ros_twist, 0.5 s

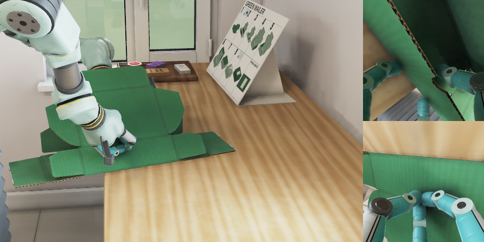R 520 -57 829, 41 61 -68, -86 51 -6, 3, tips 0 -10 147, 6 2 144, -12 0 148. L 496 61 817, 13 -68 -73, 17 -71 69, 56, tips 0 27 147, 32 -23 150, -36 -21 146. Base. Camera 494 -1341 1355, 12 93 -34, 99 -13 0

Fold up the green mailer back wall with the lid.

right_twist: {linear: {x: -0.002, y: 0.005, z: -0.011}, angular: {x: 0.00, y: 0.00, z: 0.00}}
right_gripper: {position: 0.007}
right_thumb: {thumb_x: 0.000, thumb_y: 0.000, thumb_z: 0.000}
right_index: {index_x: 0.000, index_y: 0.000, index_z: 0.000}
right_middle: {middle_x: 0.000, middle_y: 0.000, middle_z: 0.000}
left_twist: {linear: {x: 0.000, y: 0.000, z: 0.000}, angular: {x: 0.00, y: 0.00, z: 0.00}}
left_gripper: {position: 0.052}
left_thumb: {thumb_x: 0.000, thumb_y: -0.002, thumb_z: -0.002}
left_index: {index_x: 0.000, index_y: 0.000, index_z: 0.000}
left_middle: {middle_x: 0.000, middle_y: 0.000, middle_z: 0.000}
cmd_vel: {linear: {x: 0.000, y: 0.000}, angular: {z: 0.000}}
